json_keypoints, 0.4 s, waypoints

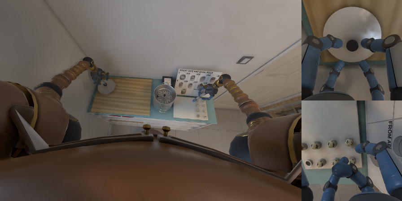R 605 -481 95, -11 22 -97, 59 -77 -24, 96, tips 0 -141 158, 24 0 179, 0 -26 113, -24 0 179. L 668 585 123, 0 0 -100, -70 -71 0, 64, tips 0 42 179, 41 0 179, 0 -41 179, -41 0 179. Base. Camera 96 6 1051, 39 4 -92, 10 -100 0
{"right": {"points": [617.6, -508.1, 211.7, 570.2, -436.8, 109.6, 638.9, -525.7, 81.3], "thumb": [0.0, -141.3, 158.2], "index": [24.4, 0.2, 178.8], "middle": [0.0, -25.9, 113.1], "ring": [-24.1, -0.4, 178.9]}, "left": {"points": [668.1, 585.7, 243.3, 638.5, 555.7, 123.4, 697.4, 615.1, 123.2], "thumb": [0.0, 41.9, 179.1], "index": [41.2, 0.1, 179.0], "middle": [-0.2, -41.4, 179.2], "ring": [-41.5, 0.0, 178.8]}, "base": [0.0, 0.0, 0.000]}

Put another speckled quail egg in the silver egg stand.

{"right": {"points": [610.5, -497.3, 181.5, 563.2, -426.2, 79.4, 631.6, -514.7, 51.2], "thumb": [0.0, -141.5, 157.9], "index": [24.5, 0.2, 179.2], "middle": [0.0, -25.8, 113.0], "ring": [-24.1, -0.4, 179.3]}, "left": {"points": [668.5, 586.8, 242.8, 638.2, 556.8, 123.1, 697.7, 615.8, 122.6], "thumb": [0.0, 42.0, 179.1], "index": [41.9, 0.1, 179.4], "middle": [-0.2, -41.5, 179.2], "ring": [-40.8, 0.0, 179.1]}, "base": [0.0, 0.4, 0.000]}
